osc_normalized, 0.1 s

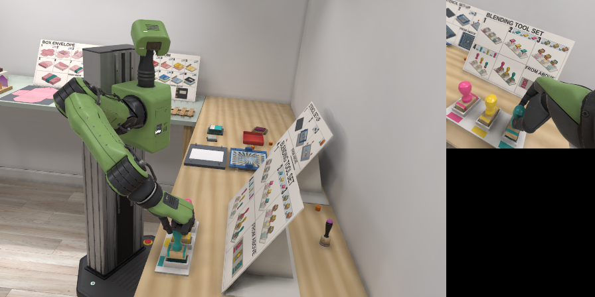R 520 -421 105, -11 26 -96, 86 50 4, 13, tips 15 27 124, 15 65 125, 7 44 66, -10 42 58. Base. Camera 975 -1087 675, -43 82 -39, 86 50 10

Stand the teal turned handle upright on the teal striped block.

[0.008, -0.001, -0.002, -0.004, -0.013, -0.014, 1.00, 0.000, 0.000, 0.000, 0.000, 0.000, 0.000, 0.000, 0.000, 0.000, 0.000, 0.000, 0.000, 0.000, 0.000, 0.000]
